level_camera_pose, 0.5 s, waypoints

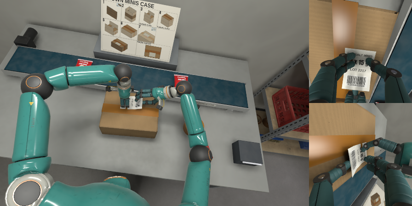R 22 806 433, -79 61 4, -61 -79 4, 36, tips 0 -31 145, 12 22 147, -12 22 147. L -53 833 438, 2 100 0, -4 0 100, 24, tips 0 21 145, 12 -20 146, -12 -21 147. Base. Camera 1745, 10 88 46, 99 -11 0
R505701358421561504439421504036t500500500i500500500m500500500 L487708360502600500496500600024t500500500i500500500m500500500 B500500500

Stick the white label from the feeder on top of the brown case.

R516699358421561504439421504031t500505500 L486710359501600500497500600028m500493502
